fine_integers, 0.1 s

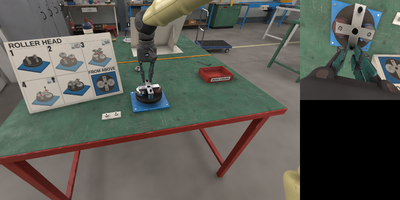R 720 -80 923, 0 0 -100, 3 100 0, 19. Camera 135 -13 1263, 76 -11 -64, -14 -99 0
71955,-8028,92269,-528,-31400,-71,1889

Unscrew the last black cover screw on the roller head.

71673,-8684,92361,-8284,-30303,-61,1890
